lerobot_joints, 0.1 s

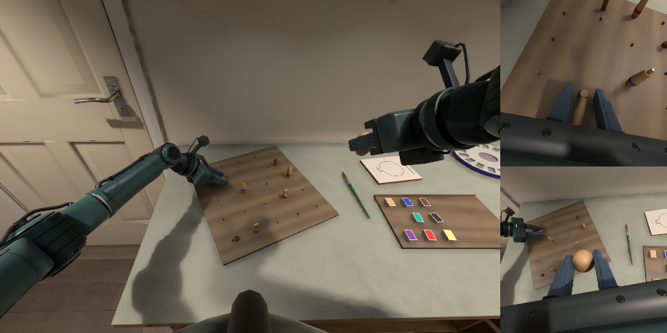R joints 89 68 -68 139 68 -79 57, 432 -201 319, 69 18 -70, 25 -97 0, 29. L joints 54 21 -55 52 87 -51 -53, 646 92 26, 33 -62 -71, -88 -47 0, 31. Torso joints 408. Base. Head 0 41. Camera 113 0 544, 75 0 -66, 0 -100 0
{"right_j1.pos": 89.3, "right_j2.pos": 67.9, "right_j3.pos": -68.4, "right_j4.pos": 138.7, "right_j5.pos": 67.9, "right_j6.pos": -78.7, "right_j7.pos": 57.0, "right_grip.pos": 26, "left_j1.pos": 54.2, "left_j2.pos": 20.5, "left_j3.pos": -55.3, "left_j4.pos": 51.6, "left_j5.pos": 86.7, "left_j6.pos": -51.4, "left_j7.pos": -53.0, "left_grip.pos": 28, "t1.pos": 407.8, "forward.pos": 0.0, "left.pos": 0.0, "turn_left.pos": 0.0, "pan.pos": -0.1, "tilt.pos": 41.2}

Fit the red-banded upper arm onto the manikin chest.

{"right_j1.pos": 89.3, "right_j2.pos": 67.9, "right_j3.pos": -68.4, "right_j4.pos": 138.7, "right_j5.pos": 67.9, "right_j6.pos": -78.7, "right_j7.pos": 57.0, "right_grip.pos": 0, "left_j1.pos": 54.2, "left_j2.pos": 20.5, "left_j3.pos": -55.3, "left_j4.pos": 51.6, "left_j5.pos": 86.7, "left_j6.pos": -51.4, "left_j7.pos": -53.0, "left_grip.pos": 2, "t1.pos": 407.8, "forward.pos": 0.0, "left.pos": 0.0, "turn_left.pos": 0.0, "pan.pos": -0.1, "tilt.pos": 41.2}
